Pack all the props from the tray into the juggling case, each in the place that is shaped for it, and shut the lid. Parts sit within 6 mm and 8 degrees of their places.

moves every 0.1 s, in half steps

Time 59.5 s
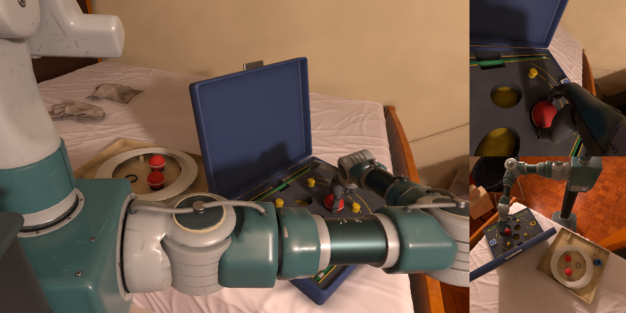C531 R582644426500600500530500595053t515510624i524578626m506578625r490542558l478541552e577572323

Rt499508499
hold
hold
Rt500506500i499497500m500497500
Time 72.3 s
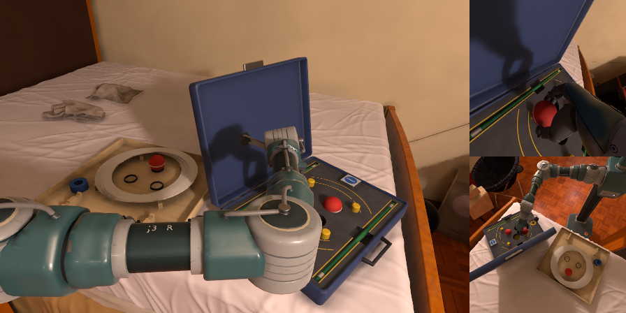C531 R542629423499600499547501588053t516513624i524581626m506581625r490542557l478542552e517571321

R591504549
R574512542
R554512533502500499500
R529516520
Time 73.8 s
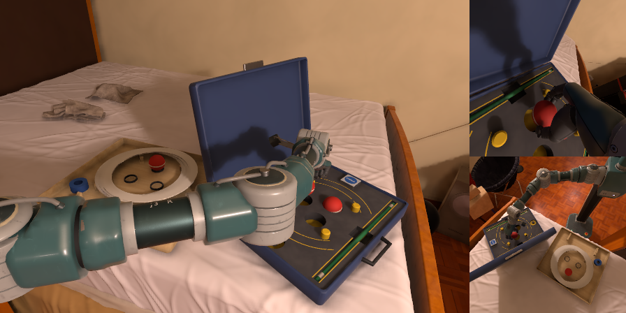C531 R560635433500600500546500589053t516513624i524581626m506581625r490542557l478542552e514572338

hold
R496512495
R494526492
R494536492
R496534495
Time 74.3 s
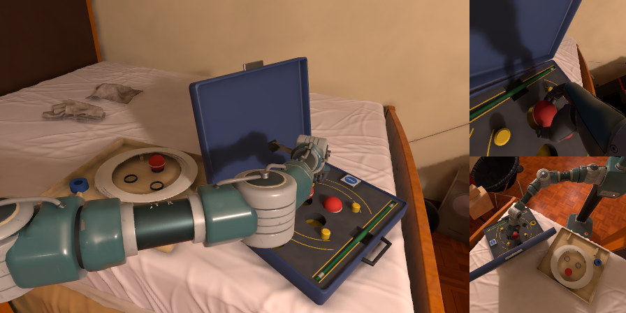C531 R560639433500600500546500589053t516513624i524581626m506581625r490542557l478542552e514573338

R497530497
R497522497
R497510497
hold
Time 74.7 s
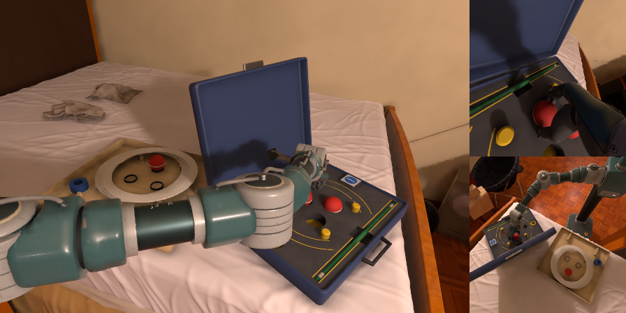C531 R560645433500600500546500589053t516513624i524581626m506581625r490542557l478542552e513575339

hold
hold
Rt500504500i499498500m500498500
R497494497t500501500i500499500m500499500
R496492498t500499500i500501500m500501500
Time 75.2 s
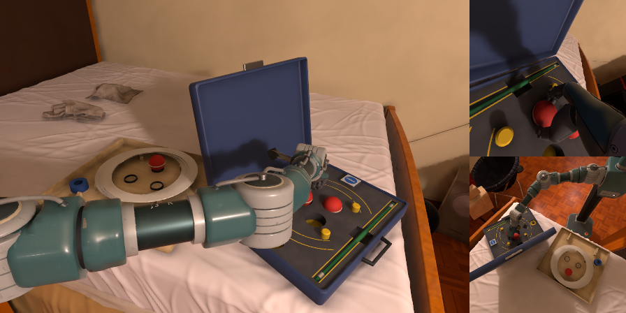C531 R560644433500600500546500589054t516512624i524582626m506581626r490542557l478542552e513575339

R496488498t500498500i500502500m500502500
R496474495t500498500i500503500m500503500
R492458494t500497500i500503500m500503500
R468454480500496500500t500495500i500504500m500505500r500498503l500498504
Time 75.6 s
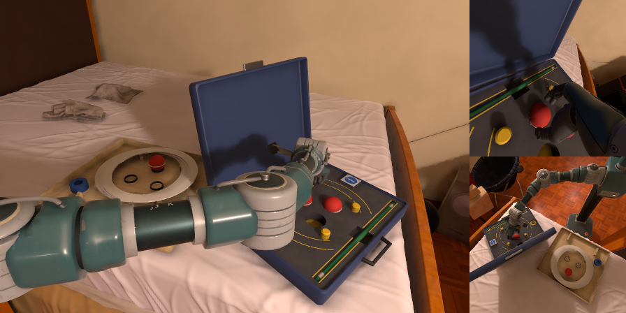C531 R559639432501600500546500589060t515509624i524585626m506584625r490542558l478541552e514574337

R439456468500492500500t500496500r500497504l500499503
R416458453500490500500m500502500r500499506l500500503
R405460446500490500500l500500503
R399466444500490500500r500501503l500500502
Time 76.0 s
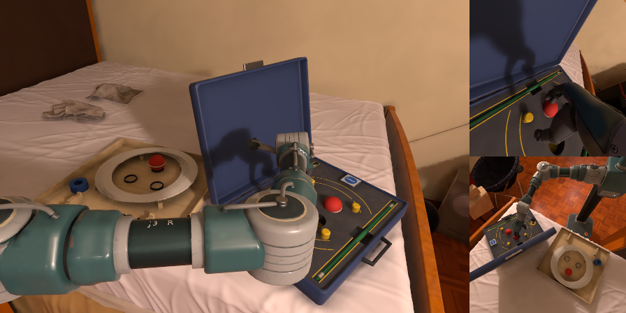C531 R543631423501600501540499592066t515506624i524587626m506587625r490540564l478540557e517571322

R394470442500488500500r500500502l500500502
R394470442500488503500r500500502
R394470442500488503500
R393472446498488501500l501499502
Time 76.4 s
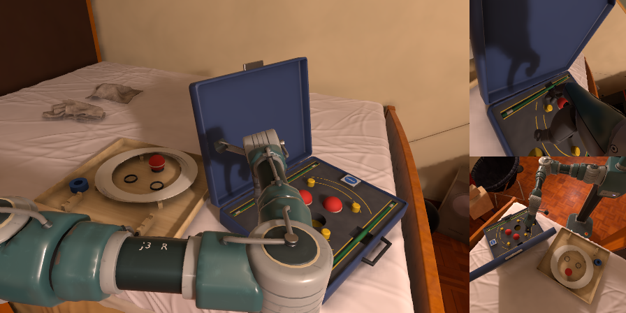C531 R522625412501600501533498594066t515506624i524587626m506587625r490540566l478540558e517571307

R389478452498488501500
R389482455498488501500l501499501
R386484457498488501500
R384486467500488500500
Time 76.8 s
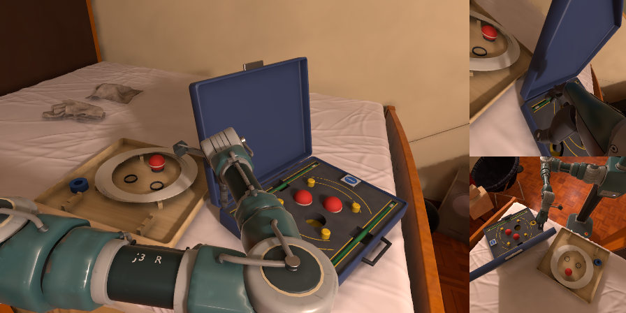C531 R499621403501600501525498597066t515506624i524587626m506587625r490540566l479539560e516571299

R382492481501488502500
R382496502498490501500
R384500524498490501500
R392504551498492501500
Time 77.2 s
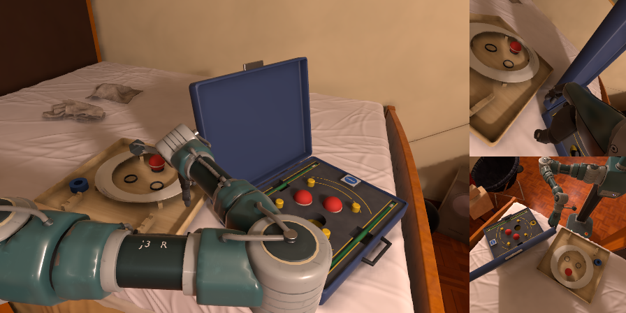C531 R476620405501600502518498598066t515506624i524587626m506587625r490540566l479539560e517571308

R403510571500494500500
R416514586
R428516592500498500500
R437514597
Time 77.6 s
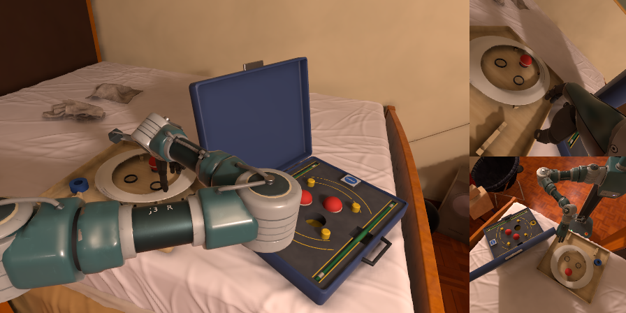C531 R460623423501600501516499599066t515506624i524587626m506587625r490540566l479539560e515572335

R444514599
R446514600
R448516603
R451516606500500500500
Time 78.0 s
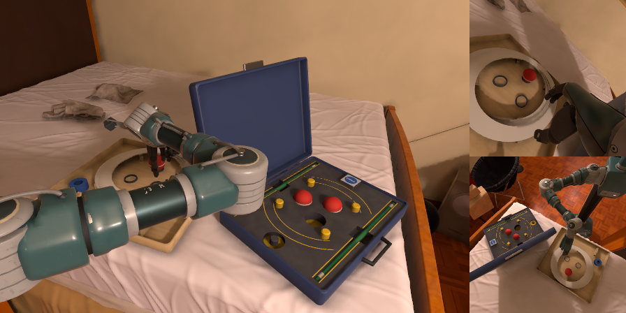C531 R450627445501600500516500599066t515506624i524587626m506587625r490540566l479539560e505575357

R456516607
R459516607
R461516606e425454581
R463516602
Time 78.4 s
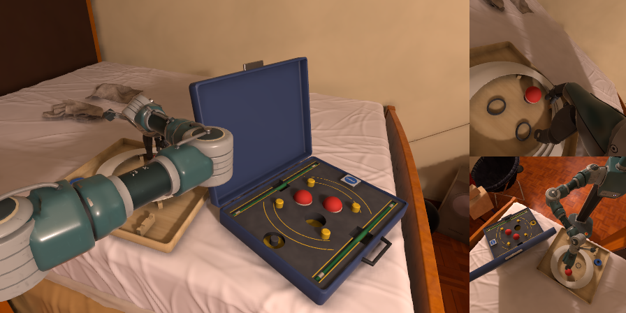C531 R441631467501600499516501599066t515506624i524587626m506587625r490540566l479539560e490575375

R470508598503502500500
R475520573
R484520553
R492522525
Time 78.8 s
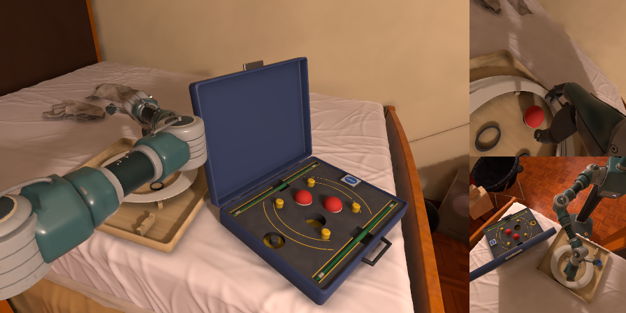C531 R436635481500600499516501599066t515506624i524587626m506587625r490540566l479539560e477574385

R498520507
R502512499
hold
hold
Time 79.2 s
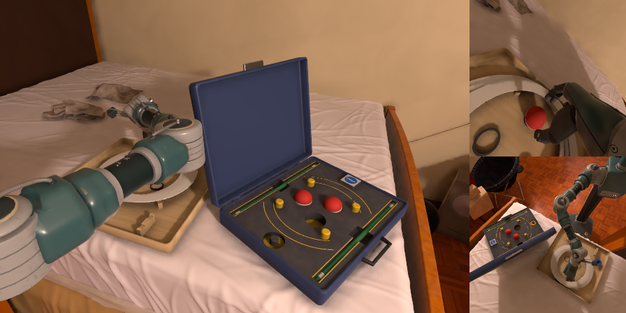C531 R437637481500600500516500599066t515506624i524587626m506587625r490540566l479539560e475576386

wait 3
R500498497
hold
hold
R499498498
hold
R499502498t500497500i500503500m500503500
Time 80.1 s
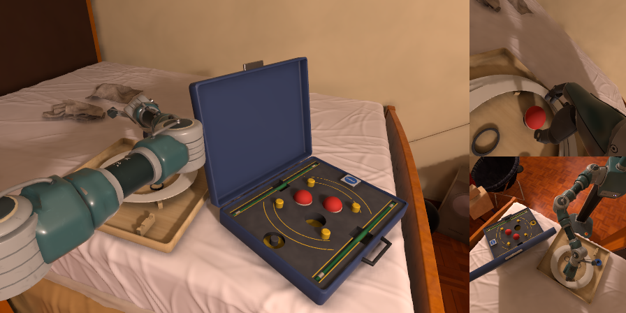C531 R437637481500600500516500599067t515506624i524587626m506587625r490540566l479539560e476576386

R497516500
R498534501
R498546501
R497546500e487518506
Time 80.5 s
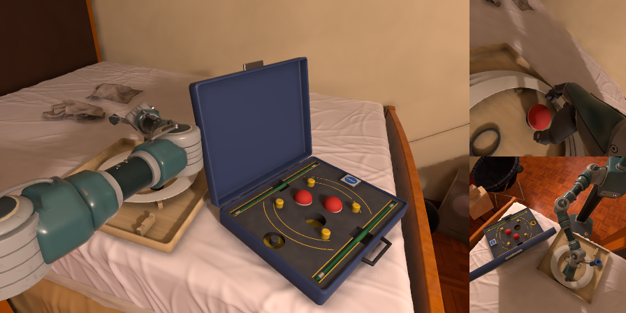C531 R437644482500600500516500599072t515503624i524590626m506590625r490540566l479539560e474579386

R496538498
R497524497
R499514496
hold
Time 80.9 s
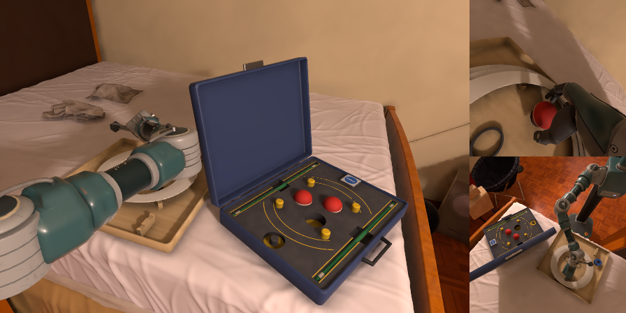C531 R437649482500600500516500599072t515503624i524590626m506590625r490540566l479539560e473581387

hold
hold
Rt500505500i500497500m500495500
hold
Rt500505500i500497500m500495500
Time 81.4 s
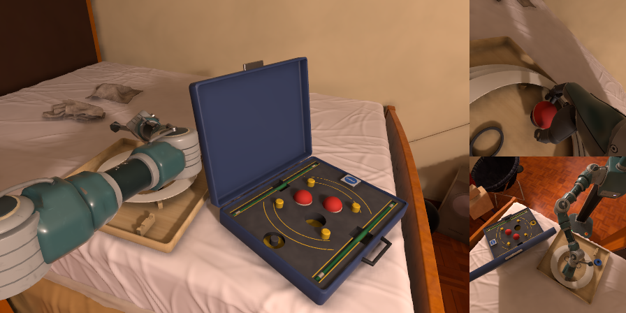C531 R437649482500600500516500599064t516507624i524587626m506586625r490540566l479539560e473581387

Rt500504500i500496500m500495500
Rt499504500m500495500
Rt499504500i500496500m500495500
Rt500504500i500496500m500495500
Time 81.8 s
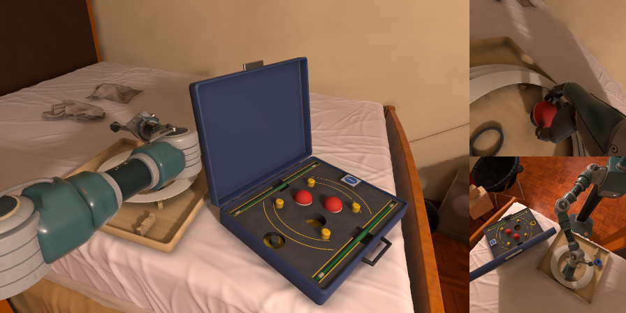C531 R437649482500600500516500599056t515511624i524583626m506581626r490540566l479539560e473581387

Rt500499500i500496500m500499500
Ri500495500
Ri500495500
Rt500501500i500499500m500499500
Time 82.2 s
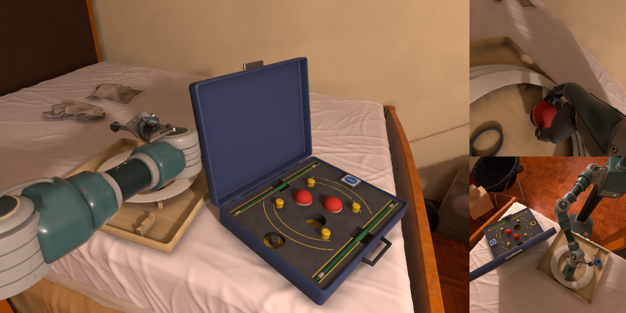C531 R437649482500600500516500599055t515509624i524579626m506580626r490540566l479539560e473581387

Rt501507499i499499499m500497499r500500499l500500499
Rt501509499i499498499m500496499r500500497l500500497
R499488498i499497500
R499470498i500495500m500495499r500500497l501500497
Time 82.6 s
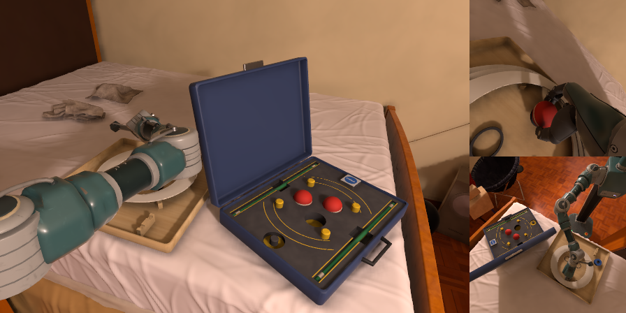C531 R437648482500600500516500599053t515511624i524580626m506580625r490540563l479539557e473581387

R503456482t500507500r500500497
R507456452502500499500r500500497l501501498
R516458422r500500497l500500498
R519462401503500500500e579472445
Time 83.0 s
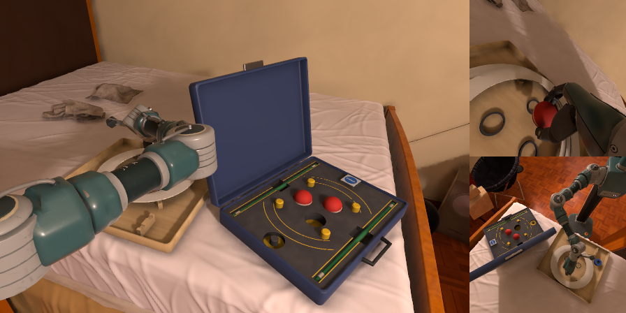C531 R439640471500600501517499599053t515511624i524579626m506579625r490540560l479540554e482577381

R524464389503500500500t500508500r500501498l500501498
R530466383502498499500
R533466387502498499500
R533468389r499501499
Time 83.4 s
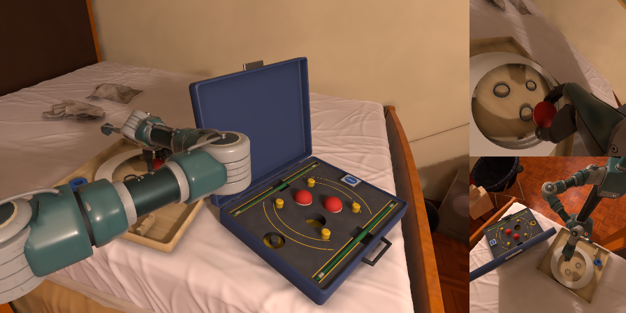C531 R445633449501600504516496599053t515511625i524579626m506579625r490541558l479541553e499573366

R537470391500500500500e562486412
R544470390500500500500e560486403
R552470394502500499500r500502499e555490391
R559472399e549498381
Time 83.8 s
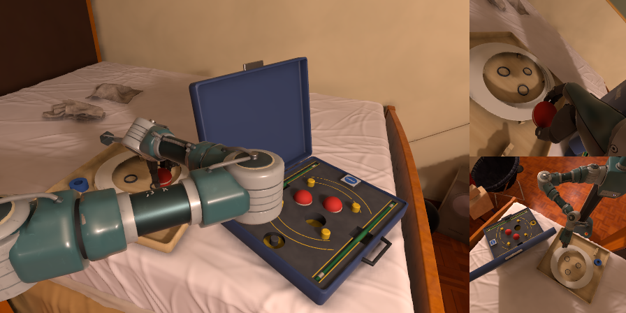C531 R455627427501600506516494599053t515511625i524579626m506579625r490542557l479541552e510570347

R567472405500498500500e540500370
R575474412e532502364
R584476422500500500500
R591476437
